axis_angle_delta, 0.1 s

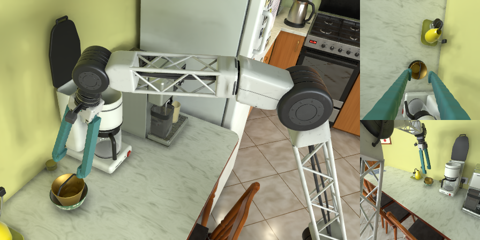R 950 301 241, 31 1 -95, 95 0 31, 72. Camera 364 855 1042, 29 -73 -62, -90 -43 9

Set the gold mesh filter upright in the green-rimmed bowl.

position: -0.4 0.1 1.3; rotation: -0.37 0.93 -0.02 0.3; gripper: 7.4
